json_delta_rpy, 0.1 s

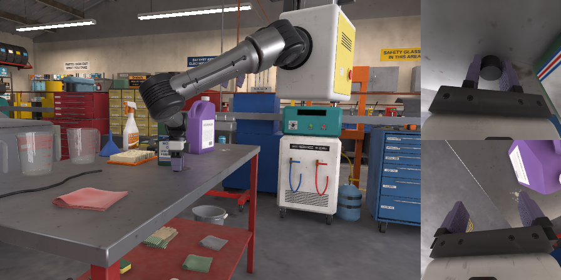R 491 -233 1245, 7 33 -94, 98 -19 0, 90. L 443 227 899, 0 0 -100, 53 -85 0, 34. Base. Camera -302 1054 1135, 58 -81 -12, -81 -58 2

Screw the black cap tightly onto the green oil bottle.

{"left": {"position": {"x": 0.0, "y": 0.0, "z": 2.5}, "grip": 0.32}}
